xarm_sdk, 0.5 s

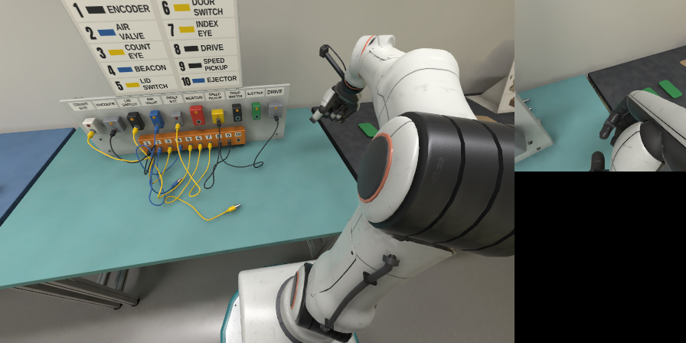R 604 -160 998, 12 43 -89, 66 -71 -26, 12, tips 24 43 154, 25 90 156, 9 62 105, -14 57 94, -30 56 84. Base. Head -8 49. Camera 18 145 1410, 65 -9 -75, -14 -99 0
arm.set_servo_cartesian([603.8, -159.5, 998.1, -164.1, -21.5, 36.8])
arm.set_gripper_position(75)
arm.move_thumb(24.2, 42.9, 154.2)
arm.move_index(24.6, 90.4, 156.3)
arm.move_middle(9.3, 62.1, 105.0)
arm.move_ring(-14.3, 57.4, 94.1)
arm.move_little(-30.0, 55.6, 84.3)
base.move(0.0, 0.0, 0.0)
head.move(-7.8, 48.6)

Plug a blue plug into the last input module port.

arm.set_servo_cartesian([641.6, -187.5, 971.7, -166.2, -23.1, 54.7])
arm.set_gripper_position(74)
arm.move_thumb(24.2, 43.0, 154.2)
arm.move_index(24.2, 90.0, 156.1)
arm.move_middle(9.2, 62.1, 105.2)
arm.move_little(-30.5, 55.3, 84.4)
base.move(0.1, 0.0, 0.0)
head.move(-7.6, 48.6)
